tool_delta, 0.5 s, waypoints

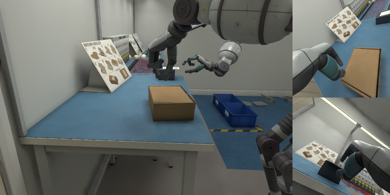R 276 251 1377, -91 40 6, -40 -91 2, 20, tips 21 30 153, 22 86 155, 8 54 93. L 57 162 736, 0 100 7, 75 5 -66, 5, tips 22 -40 152, 24 -77 154, 9 -54 92. Base. Camera 332, 0 32 95, 100 0 0

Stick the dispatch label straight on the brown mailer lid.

R499515535500500500501t500500500i500500500m500500500 L500500500500500500502t500502500i500498501m500500501 B500500500
